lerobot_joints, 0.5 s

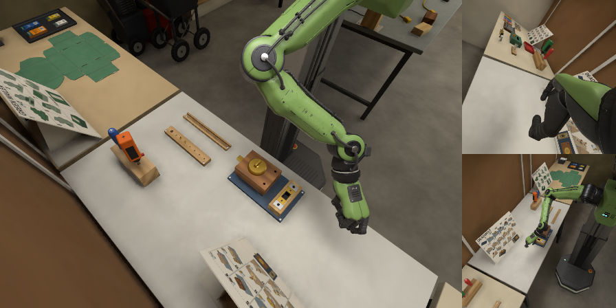R joints -35 60 108 -46 77, 361 -477 160, 8 -14 -99, 86 -49 14, 22, tips 17 21 107, 17 72 108, 6 43 74, -10 40 66. Torso joints 937. Base. Camera 279 -841 806, -38 39 -84, 71 70 1
{"j1.pos": -35.3, "j2.pos": 60.5, "j3.pos": 108.4, "j4.pos": -46.2, "j5.pos": 76.8, "grip.pos": 23, "thumb_x.pos": 16.9, "thumb_y.pos": 20.7, "thumb_z.pos": 106.9, "index_x.pos": 16.5, "index_y.pos": 72.3, "index_z.pos": 108.0, "middle_x.pos": 6.0, "middle_y.pos": 43.3, "middle_z.pos": 73.9, "ring_x.pos": -9.7, "ring_y.pos": 40.4, "ring_z.pos": 65.8, "t1.pos": 936.9, "forward.pos": 0.0, "left.pos": 0.0, "turn_left.pos": 0.0}

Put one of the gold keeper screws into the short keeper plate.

{"j1.pos": -35.7, "j2.pos": 60.9, "j3.pos": 108.6, "j4.pos": -46.1, "j5.pos": 77.4, "grip.pos": 23, "thumb_x.pos": 16.7, "thumb_y.pos": 20.5, "thumb_z.pos": 106.9, "index_x.pos": 16.5, "index_y.pos": 72.4, "index_z.pos": 108.0, "middle_x.pos": 6.0, "middle_y.pos": 43.3, "middle_z.pos": 74.0, "ring_x.pos": -9.9, "ring_y.pos": 40.7, "ring_z.pos": 65.8, "t1.pos": 936.9, "forward.pos": -120.5, "left.pos": 0.2, "turn_left.pos": -0.2}
